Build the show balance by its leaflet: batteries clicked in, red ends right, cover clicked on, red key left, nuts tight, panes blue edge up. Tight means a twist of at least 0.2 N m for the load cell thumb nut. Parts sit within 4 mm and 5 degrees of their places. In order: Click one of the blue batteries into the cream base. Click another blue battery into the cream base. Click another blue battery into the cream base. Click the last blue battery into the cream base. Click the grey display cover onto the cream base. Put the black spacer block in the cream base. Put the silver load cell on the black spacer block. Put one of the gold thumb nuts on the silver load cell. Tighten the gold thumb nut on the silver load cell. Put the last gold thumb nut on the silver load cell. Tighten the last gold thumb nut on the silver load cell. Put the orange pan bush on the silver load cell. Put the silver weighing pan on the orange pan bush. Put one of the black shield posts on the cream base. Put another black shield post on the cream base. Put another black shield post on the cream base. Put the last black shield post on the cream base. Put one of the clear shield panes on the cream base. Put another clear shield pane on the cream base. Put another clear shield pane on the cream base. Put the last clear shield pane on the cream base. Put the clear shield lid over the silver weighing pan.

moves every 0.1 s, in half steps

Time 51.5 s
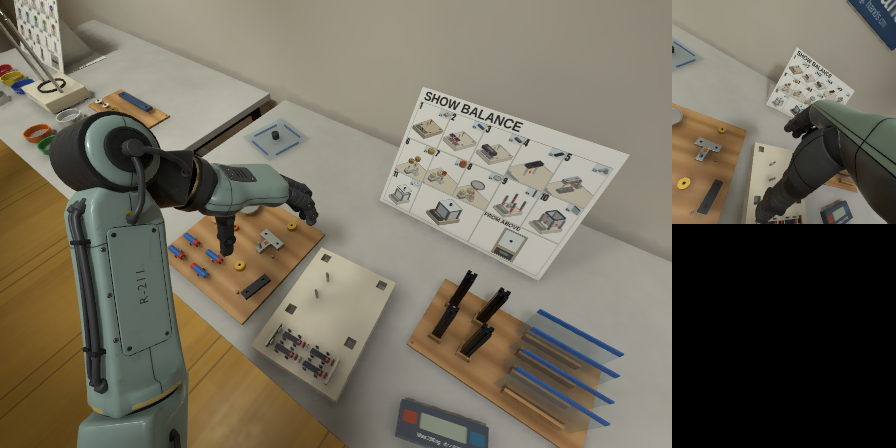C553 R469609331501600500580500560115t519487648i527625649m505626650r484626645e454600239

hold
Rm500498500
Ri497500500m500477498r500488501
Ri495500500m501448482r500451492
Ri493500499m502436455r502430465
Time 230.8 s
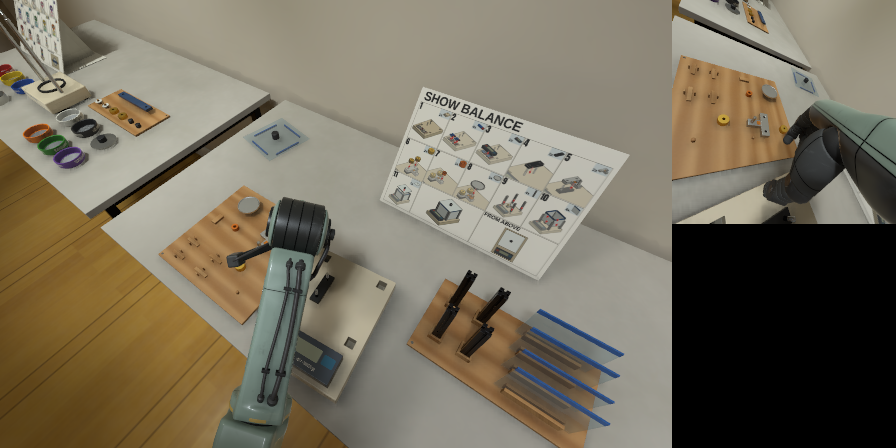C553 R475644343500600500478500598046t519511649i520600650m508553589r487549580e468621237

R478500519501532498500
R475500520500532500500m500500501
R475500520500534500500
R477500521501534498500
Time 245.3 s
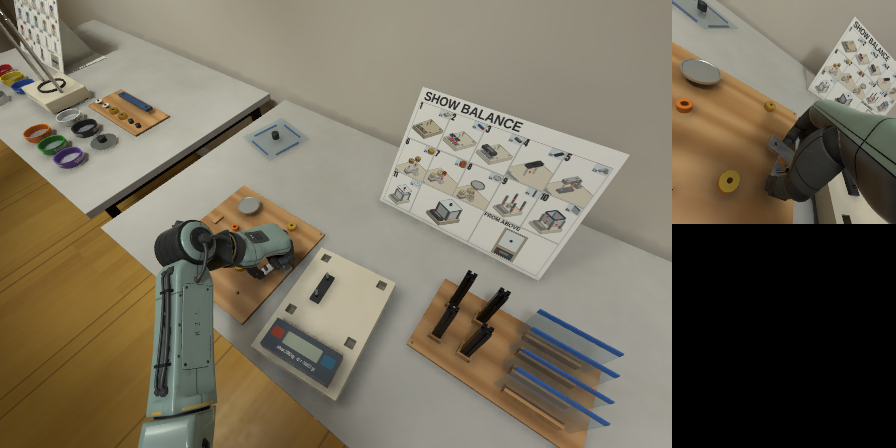C553 R461663346503600502574496567034t520518649i520590650m508552587r487548576e452621237

Rm500500496r500500497
Rm500500496r500500497
R500504500m500500496r500501497
hold
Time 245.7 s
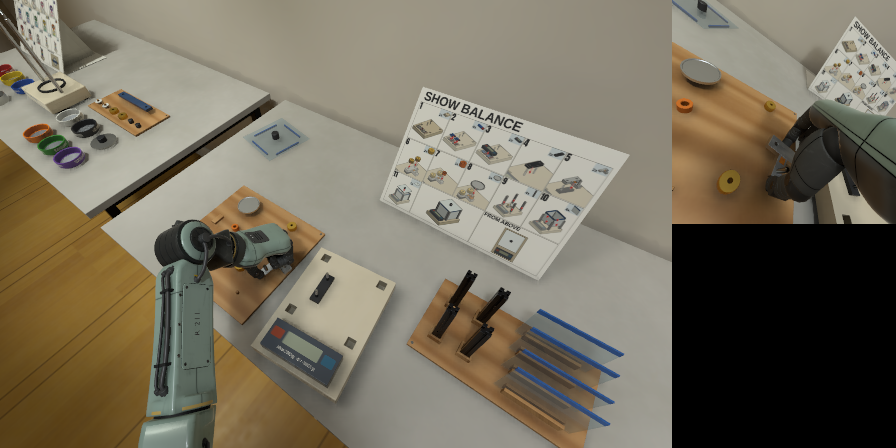C553 R461663346503600502574497567034t519518649i520590650m508552582r487549572e452621237

R500502500m500500496r500501497
hold
Rm500500497r500501497
Rm500501498
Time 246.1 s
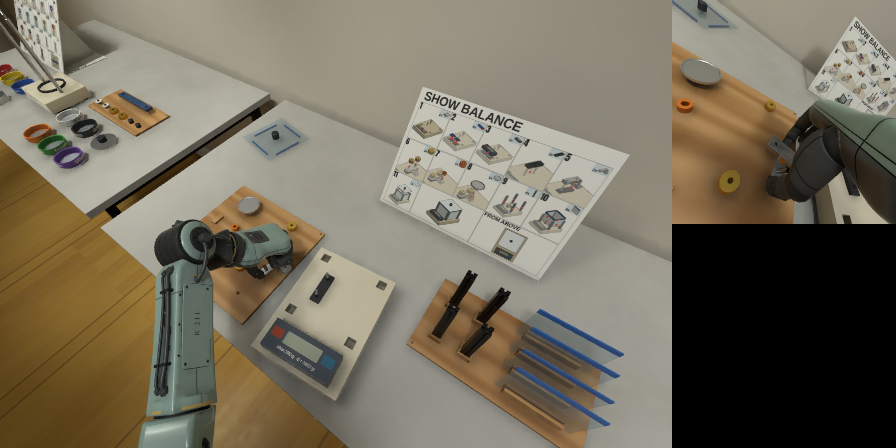C553 R461663346503600502574497567034t519518649i520590650m508552578r487550569e452621238

hold
Rm500502499r500502499
R500500500
R500498500
R502494501
R500488500
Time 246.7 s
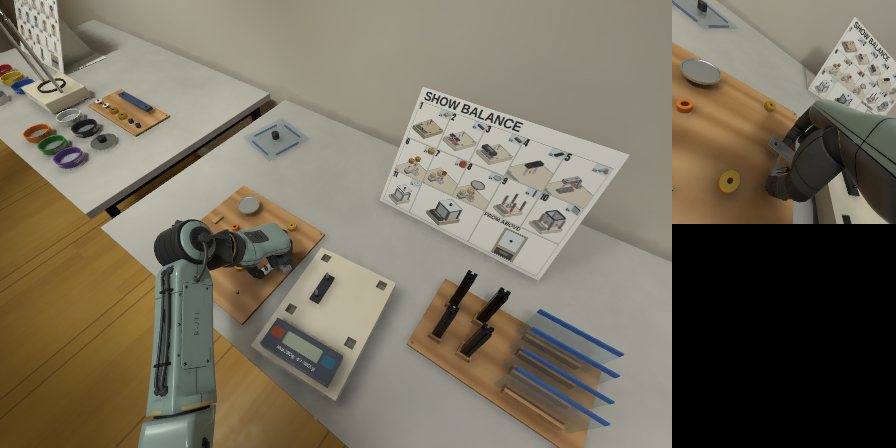C553 R461663346503600502574496567035t519518649i520590650m508554576r487552567e452621238

R501484498
R501482498
R500482500
R499482502
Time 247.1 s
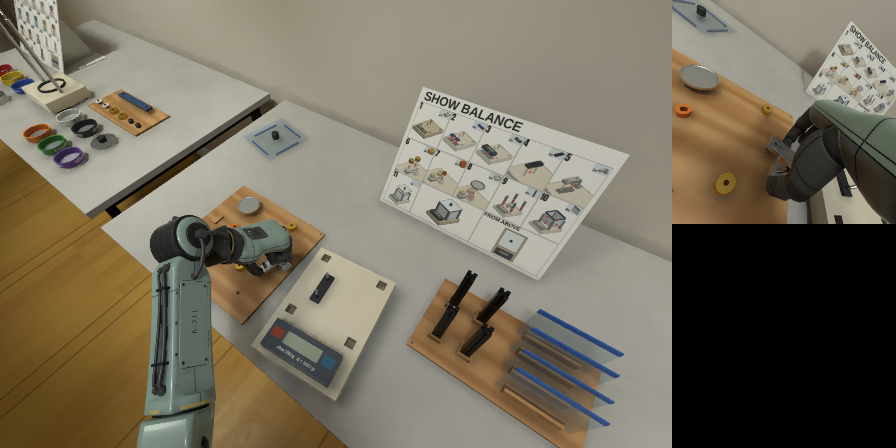C553 R461659346503600502574496567035t519518649i520590650m508554576r487552567e452621238

R500482500
R500480500
R500480500
R500484500
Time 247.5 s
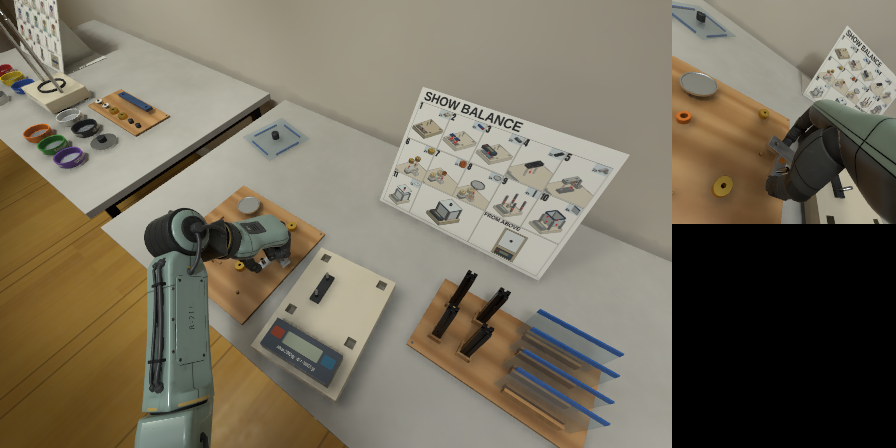C553 R461655346503600502574496567035t519518649i520590650m508554576r487552567e452620239

R500488500
hold
hold
hold
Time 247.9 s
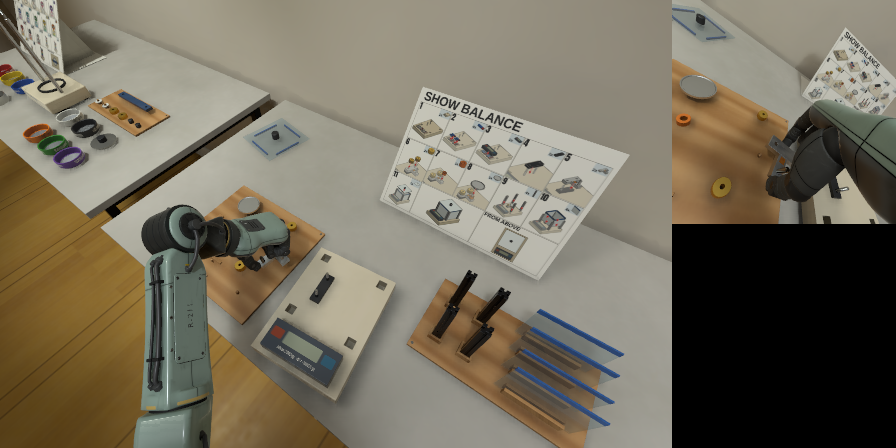C553 R461654346503600502574496567035t519518649i520590650m508554576r487552567e452620239

R503492499
R505484496
R507474493
R511470490
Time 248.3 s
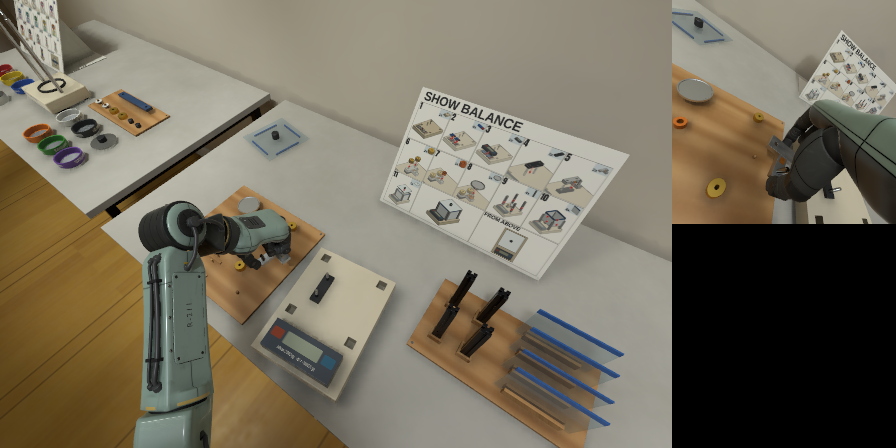C553 R462649345503600502574496567035t519518649i520590650m508554576r487552567e452620239

R514468490500496500500
R515472488498490499500
R515482488499482497500
R514492490499476497500
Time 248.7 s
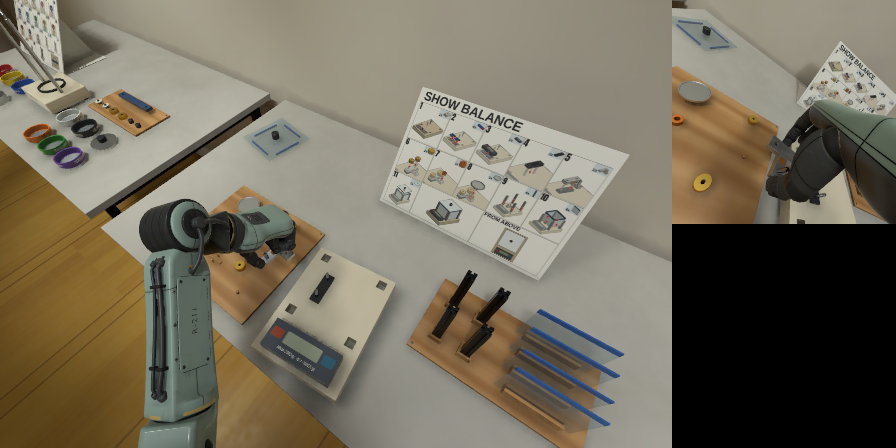C553 R466645342504600502567495574035t519518649i520590650m508554576r487552567e454621237

R515498488499474497500
R515500491499474497500
R515500491499474497500
R514500490499474497500
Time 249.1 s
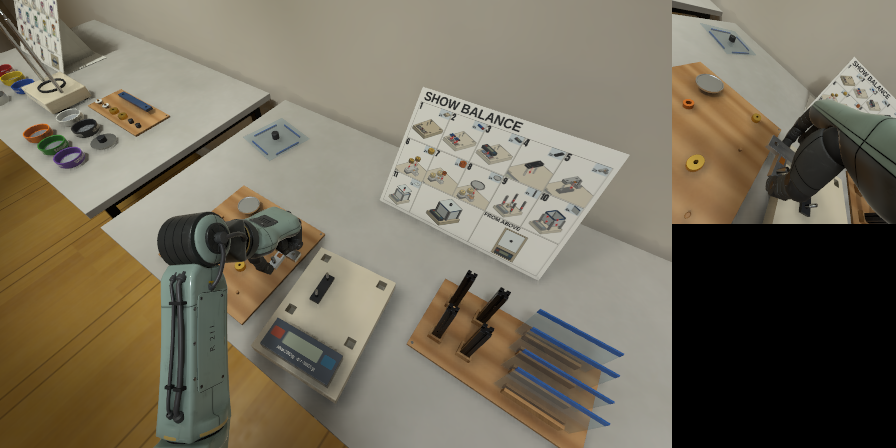C553 R469644341506600503553495585035t519518649i520590650m508554576r487552567e457623233

R514500490498474499500
R515500491498472499500
R515498491499472497500
R515500491499474497500
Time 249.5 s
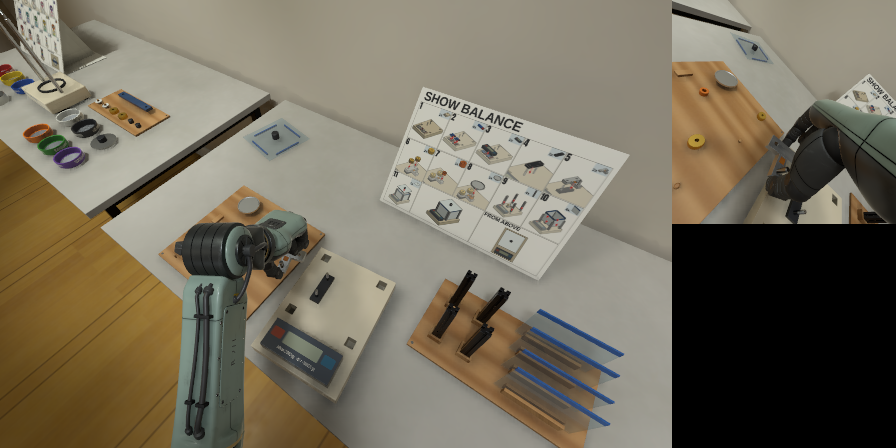C553 R472644338507600503531495595035t519518649i520590650m508554576r487552567e460624229

R513500491499474497500
R513500491499474497500
R515498491499474497500
R515498491498474499500
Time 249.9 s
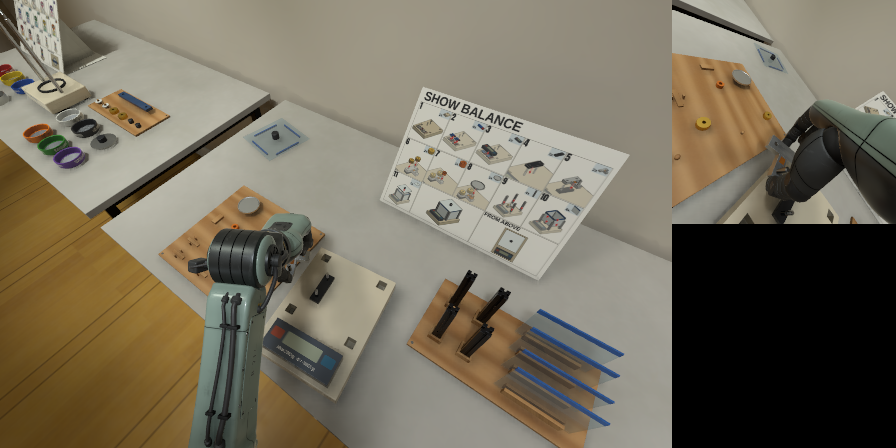C553 R475644337509600504513495599035t519518649i520590650m508554576r487552567e462625227

R515500491498474499500
R515500491499474497500
R514500490499474497500
R515498491498474499500
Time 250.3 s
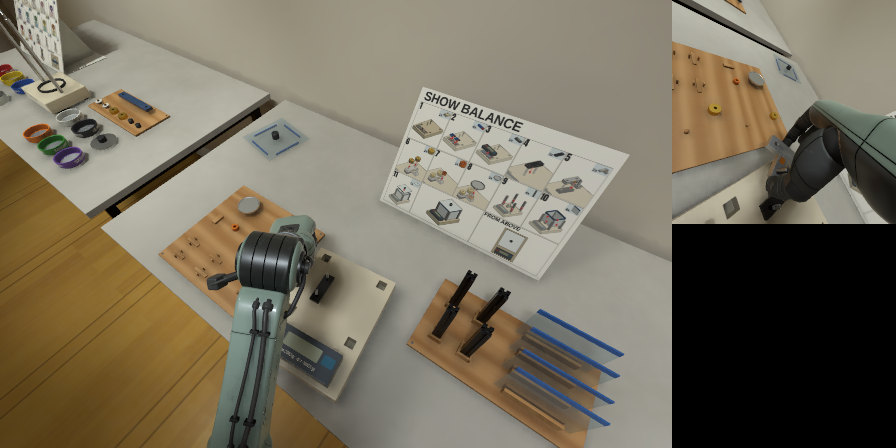C553 R479645334510599505490496599035t519518649i520590650m508554576r487552567e464625226

R515498491498474499500
R515500491499474497500
R515500491499474497500
R515498491499474497500
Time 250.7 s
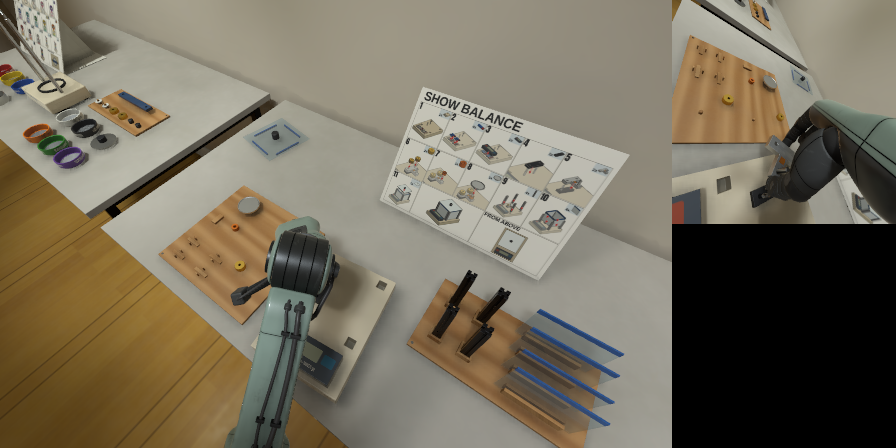C553 R482644333511599507470497595035t519518649i520590650m508554576r487552567e467625227

R513498491498474499500
R514500490498474499500
R515500491499474497500
R515500491499474497500
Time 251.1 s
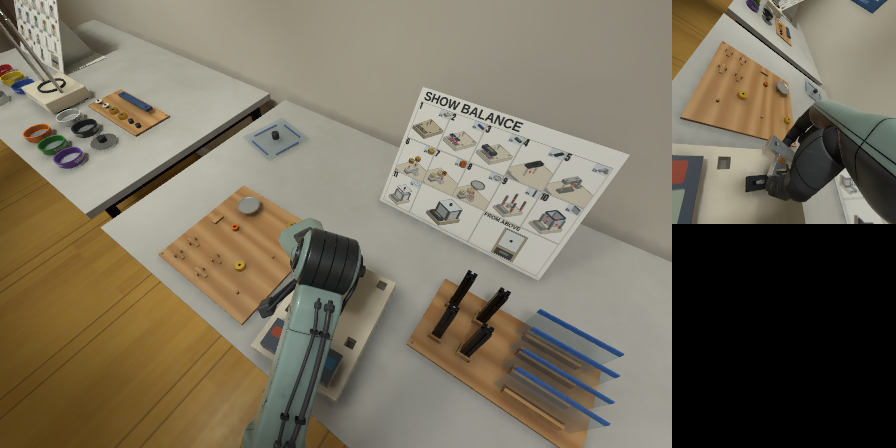C553 R485644331511599508453498588035t519518649i520590650m508554576r487552567e470624229

R515500491497474498500
R514500493497474498500t501509499
R514500493499474497500
R515500491499474497500
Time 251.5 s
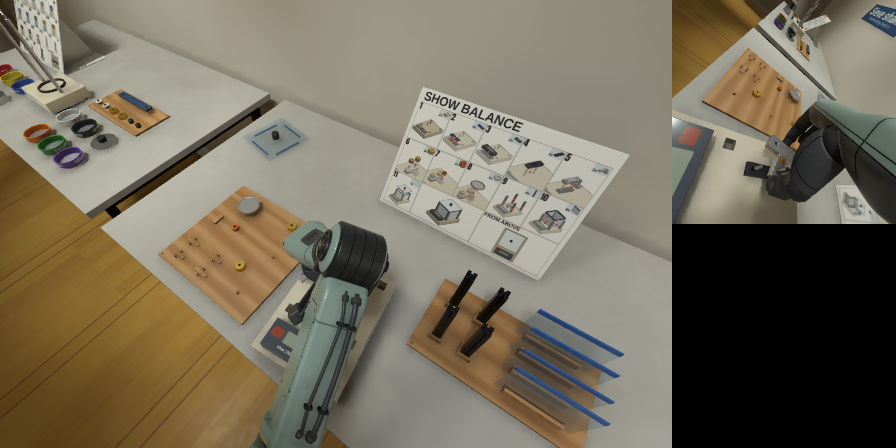C553 R488644329511599509436500577035t519519649i520590650m508554576r487552567e473622232

R514500490498474499500
R515500491498474499500
R515500491498474496500
R515500491498474496500
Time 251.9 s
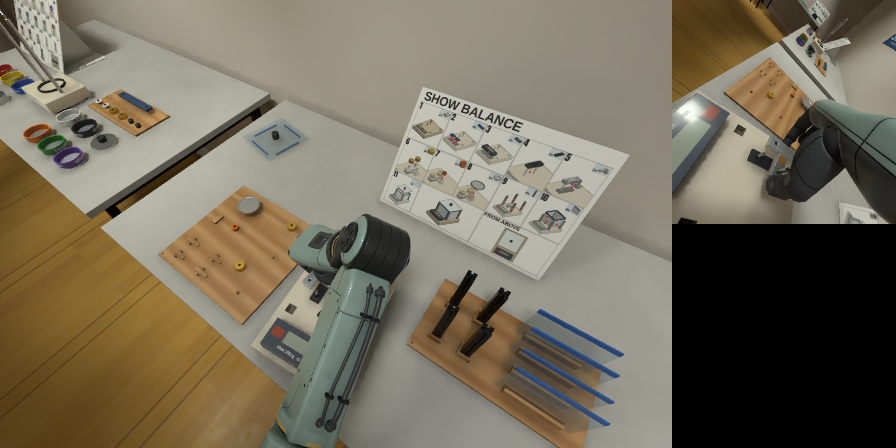C553 R492645327511599511420502560035t519519649i520590650m508554576r487552567e477620235

R512500493498478499500
R509502494498482499500
R506506494498490499500
R504508498498496499500
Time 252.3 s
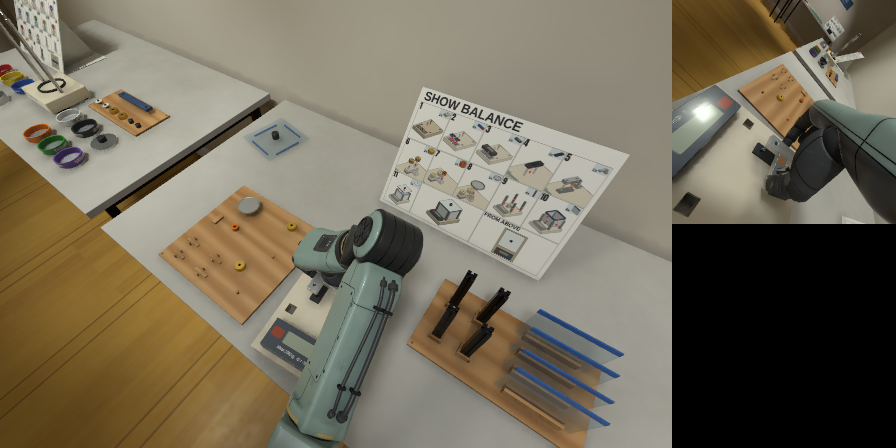C553 R494645326511599512414503551035t519519649i520590650m508554576r487552567e479619237

hold
hold
R500500500
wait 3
R500500500500498500500
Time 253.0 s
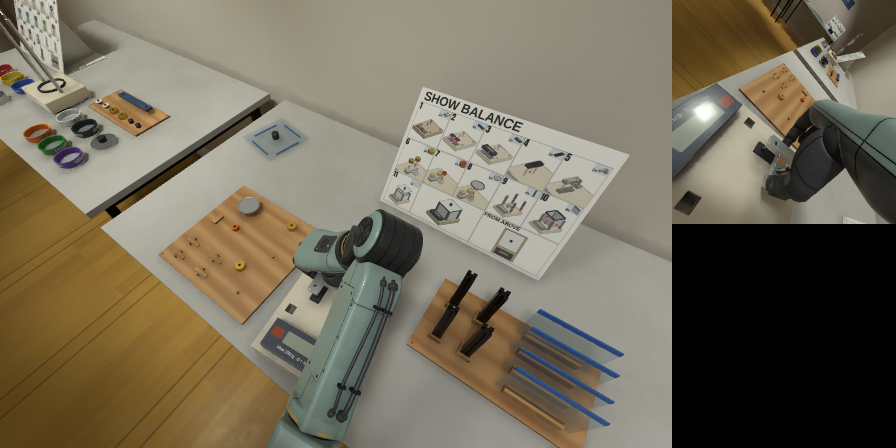C553 R494646326511599511414504551035t519519649i520590650m508554576r487552567e479619237

R499500497
R499500497500498500500
hold
hold
R500500500
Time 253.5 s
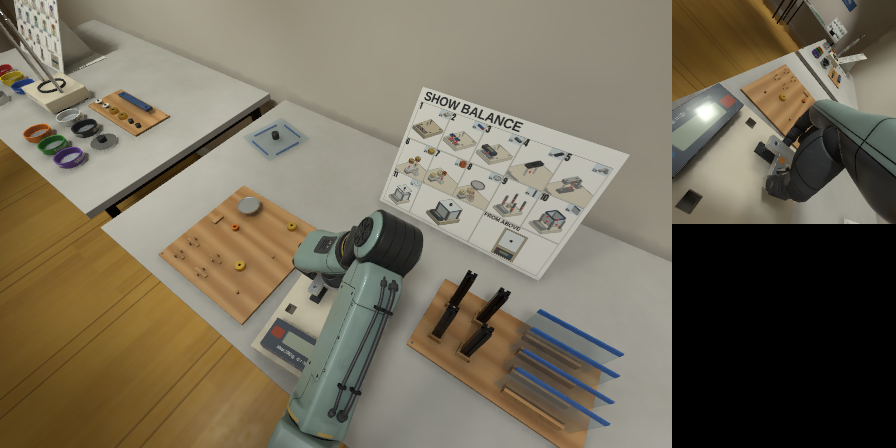C553 R494646325511599511413504550035t519519649i520590650m508554576r487552567e479619237

R500502500
R500504500
hold
R500502500
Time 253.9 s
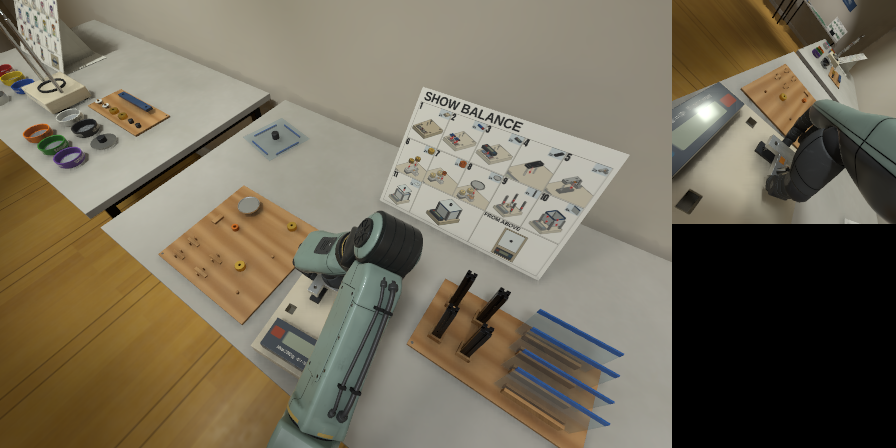C553 R494647326511599511413504550035t519519649i520590650m508554576r487552567e479619237

R500502500
R501504498
R501504498
hold
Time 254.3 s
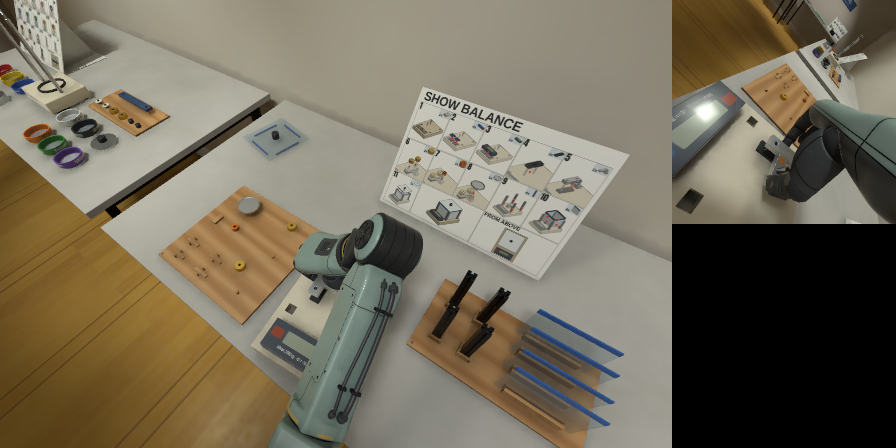C553 R494648325511599511413504550035t519519649i520590650m508554576r487552567e479619237

R500502500
R500504500
hold
R498502499
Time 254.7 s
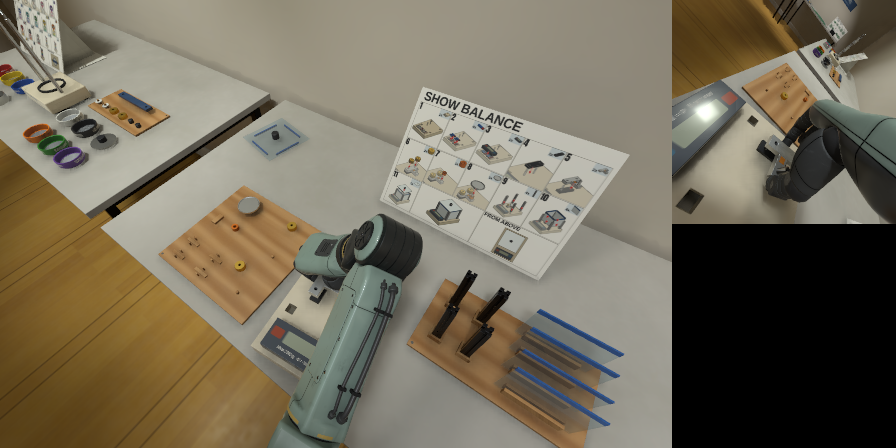C553 R494649325511599511413504550035t519519649i520590650m508554576r487552567e479619237

R498502499
R500502500
hold
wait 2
R500500500
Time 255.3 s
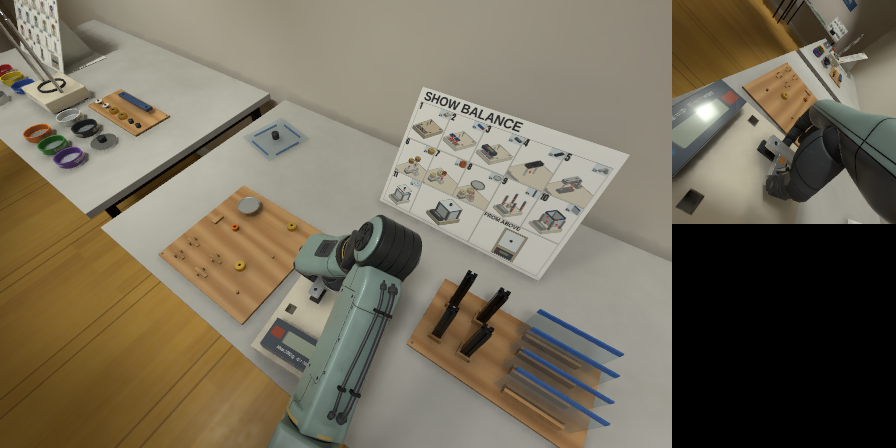C553 R494649325511599511413504550035t519519649i520590650m508554576r487552567e479619236

R500502500
R500506500
R500508500
R500506500
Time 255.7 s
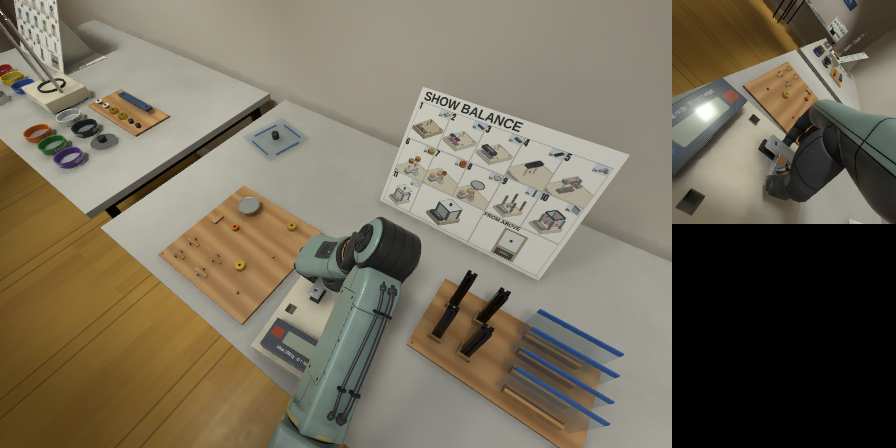C553 R494651326511599511413504550035t519519649i520590650m508554576r487552567e479619236

R498506499
R499506497
R501506498
R500506500
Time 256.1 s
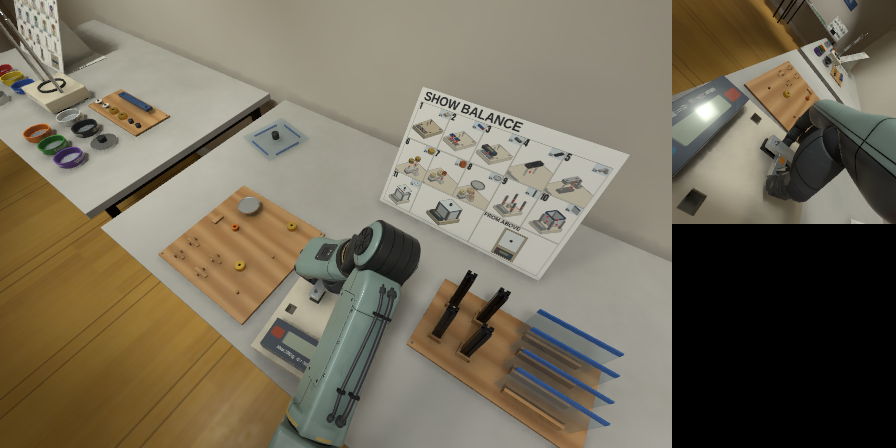C553 R494652325511599511413504550035t519519649i520590650m508554576r487552567e478620236

R500506500
R500506500
R500506500
R500504500
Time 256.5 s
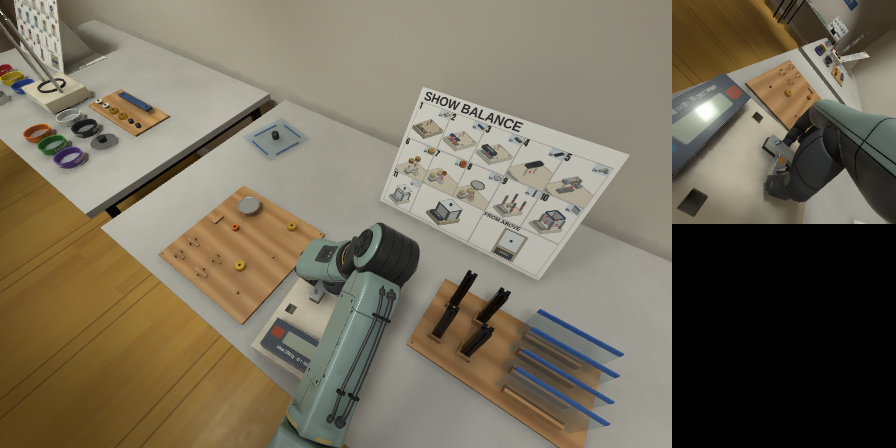C553 R494653325511599511413504550035t519519649i520590650m508554576r487552567e478620235

R500504500
hold
R500502500
R500502500
hold
R500502500
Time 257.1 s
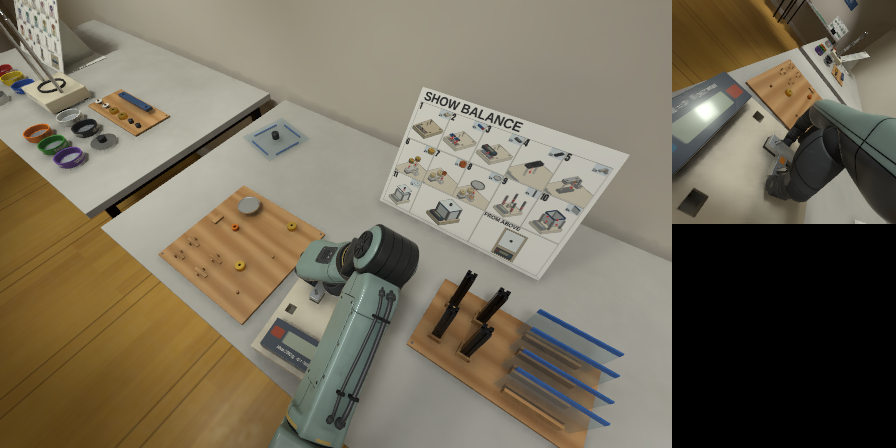C553 R494654325511599511413504550035t519519649i520590650m508554576r487552567e478620235

R500504500
R500500500
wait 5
Rt501508500
Rt500506500i500495500
Rt500497502i500505502m500499502r500499501
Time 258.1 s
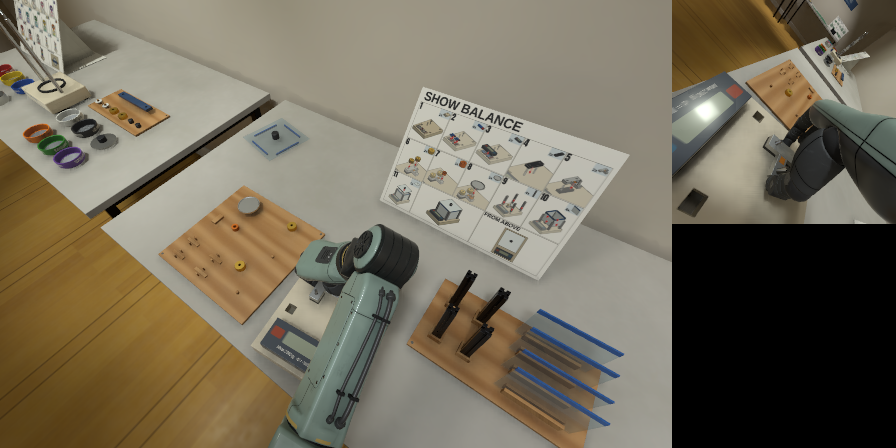C553 R494654325511599511413504550035t519519649i520591650m508554576r487552567e478620235

Rt500485502i499520502m500499506r500498505
Rt500474500i500527500m500500507r500499506
Rt500475497i500526496m500499510r500500508
Rt500483496i501516496m500499508r500499507
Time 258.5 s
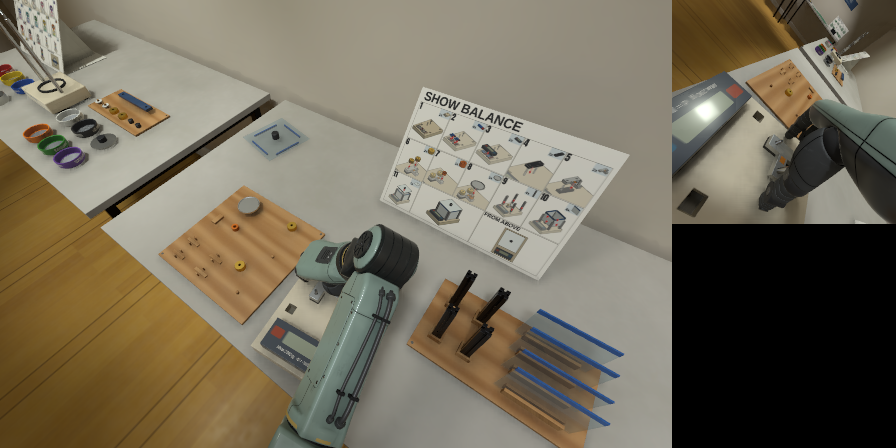C553 R494654325511599511413504550072t519495650i519617651m508553584r487551574e478620235

Rt500492498
Rr500498503
Rr500499502
hold
hold
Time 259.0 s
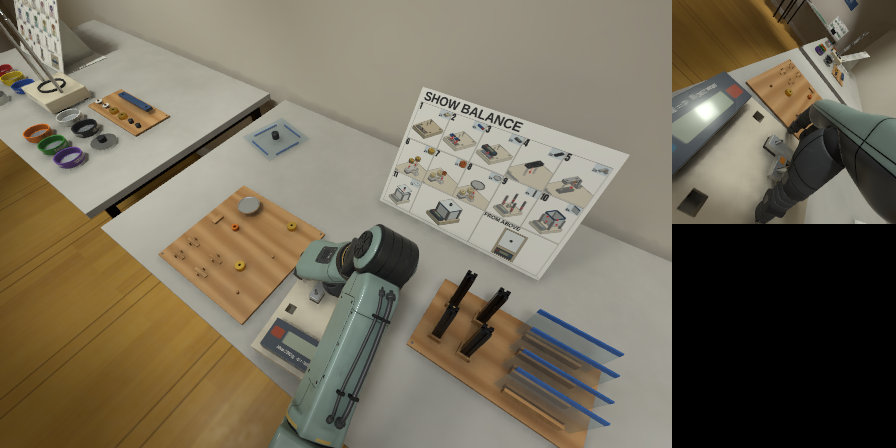C553 R494654325511599511413504550083t519487647i520625648m508552589r487548580e478620235

R500492500
R500480500
R500468500
R499460502t500505502i500494502
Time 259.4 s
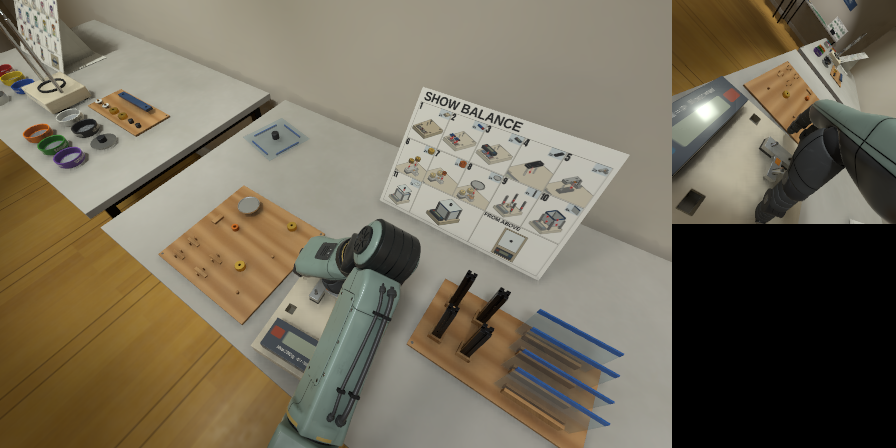C553 R494650325511599511413504550083t519487647i520625648m508552589r487549580e479620236

R494460513499504502500t500509502i500490502
R487466527498512503500t500511501i500488501
R481480545497520505500t500510500i500489500
R475496558496526507500t500508500i499490500
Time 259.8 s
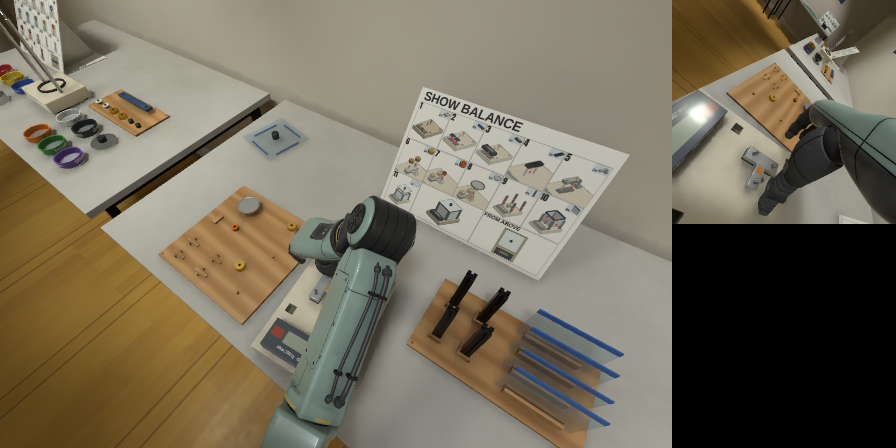C553 R491643331510599509418503557065t519498650i520612650m508552589r487549580e479617241

R473502564496528509500t500505499i499490500
R472506565496530509500t500503499i500489494
R472506565497530508500t500506499i501489488
R471508564497528508500t500508499i502491484
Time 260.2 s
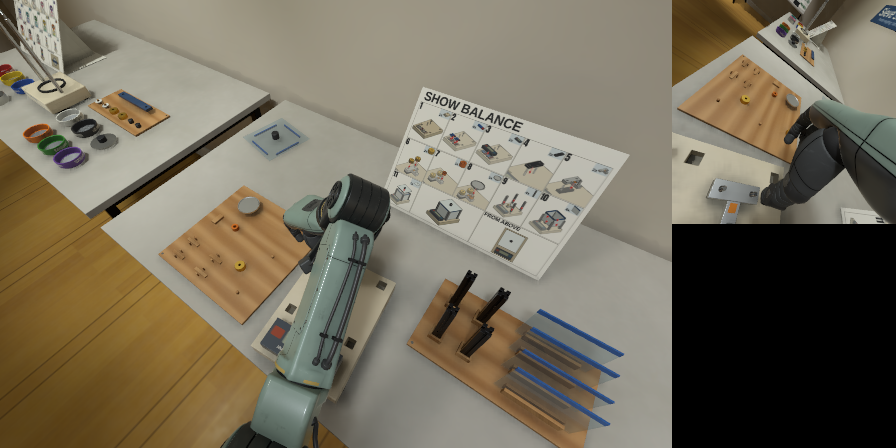C553 R485644345505600503432501574050t520505649i520596644m508552589r487549580e478614248

R471510564498528506500t500509495i502492486
R471516564498526506500t500509489i502491492
R469520563500520504500t502510483i501496497
R469526563502516501500t502510485i500497500
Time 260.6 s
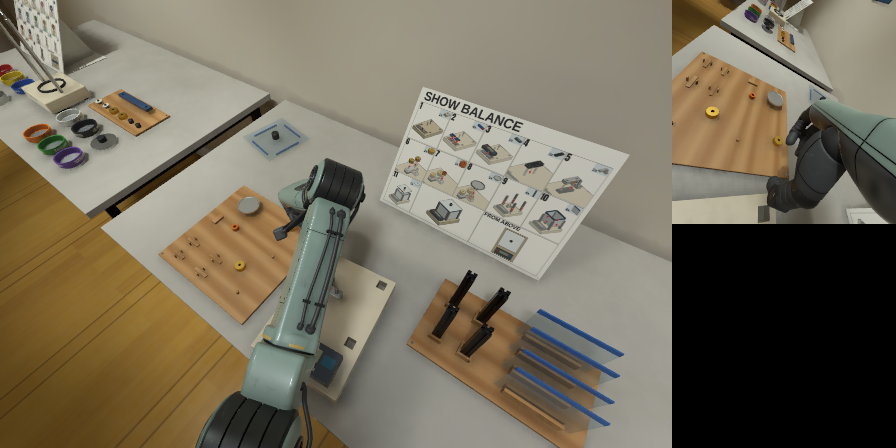C553 R478647359500600500447500585032t521518638i522586630m508552589r487549580e475609256

R470530562503514499500t501510491i500498500
R471532560504512498500t499499502
R474530552504510498500t500500502i501496499m500500498r500500498
R481528540503508499500t500498498i500499500m500500501r500499500
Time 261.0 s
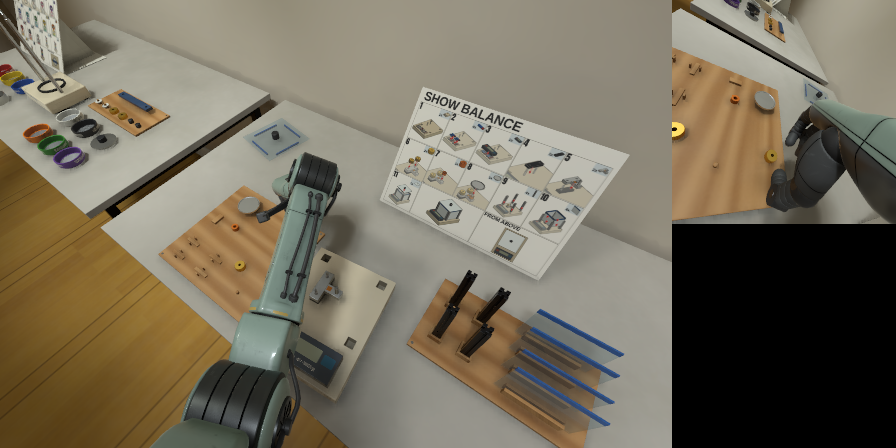C553 R472654372501600500455501589026t521523633i523583630m508552589r487549580e472604264

R489526524503506499500t501503496m500500501r500500501
R496524509r500500501
R499516502t501503499
R498508499t500501500i500499500
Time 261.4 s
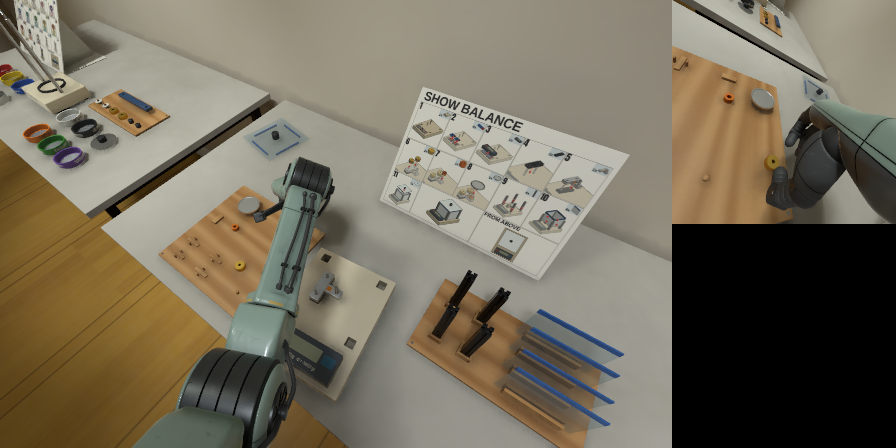C553 R470659376501600500458500591023t522526629i523583630m508552590r487548580e471602266

R500502500502500501500t500503499i500497499m500500498r500500498
Rt500502500i500501500m499500500r500500499
Rt500502500m500500501r500500501
R500502500m500500501r500500501
